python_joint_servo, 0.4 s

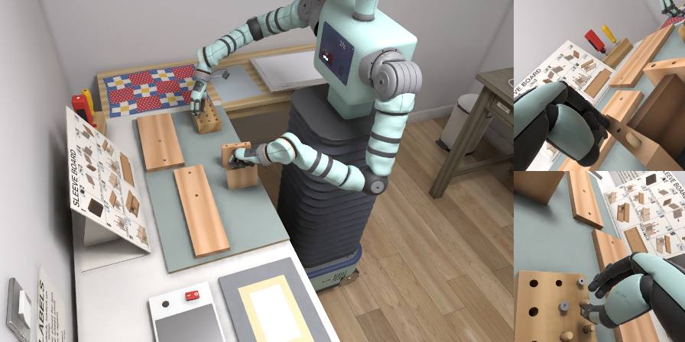R joints 27 54 -34 101 82 -64 8, 462 -237 948, 0 0 -100, 72 69 0, 17, tips 13 24 104, 20 54 106, 6 55 105. L joints 7 21 -17 118 47 -68 20, 435 117 972, 25 -24 -94, -83 45 -34, 0, tips 17 -37 68, 13 -47 106, 5 -37 63. Torso joints 368. Base. Camera 746 980 1867, -29 -65 -70, -93 36 5
right.servo_j([0.468, 0.945, -0.591, 1.766, 1.430, -1.116, 0.138])
right.gripper.move(0.017)
right.move_thumb(0.013, 0.024, 0.104)
right.move_index(0.020, 0.054, 0.106)
right.move_middle(0.006, 0.055, 0.105)
left.servo_j([0.122, 0.358, -0.304, 2.055, 0.821, -1.193, 0.347])
left.gripper.move(0.000)
left.move_thumb(0.017, -0.037, 0.068)
left.move_index(0.013, -0.047, 0.106)
left.move_middle(0.005, -0.037, 0.063)
torso.move(0.368)
base.move(0.000, 0.000, 0.000)

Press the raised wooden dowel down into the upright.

right.servo_j([0.460, 0.920, -0.600, 1.735, 1.410, -1.094, 0.109])
right.gripper.move(0.018)
right.move_middle(0.006, 0.054, 0.105)
left.servo_j([0.121, 0.355, -0.310, 2.038, 0.815, -1.186, 0.340])
left.move_index(0.014, -0.041, 0.104)
